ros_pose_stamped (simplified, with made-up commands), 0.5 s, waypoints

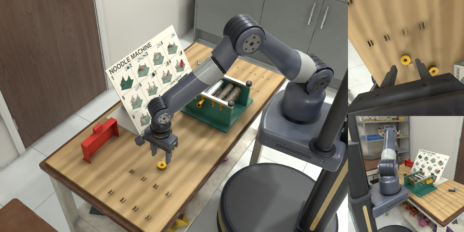R 430 417 824, 1 0 -100, 99 -12 0, 52. Base. Camera 5 1105 1791, 35 -64 -69, -87 -49 1
pose: {position: {x: 0.4301, y: 0.4172, z: 0.8242}, orientation: {x: 0.747, y: 0.665, z: 0.002, w: 0.001}}
gripper: {position: 0.0519}
base: {forward: 0.0000, left: 0.0000, turn_left: 0.000}

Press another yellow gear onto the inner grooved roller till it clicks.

pose: {position: {x: 0.4301, y: 0.4174, z: 0.7810}, orientation: {x: 0.725, y: 0.688, z: 0.001, w: -0.002}}
base: {forward: 0.0000, left: 0.0001, turn_left: 0.000}
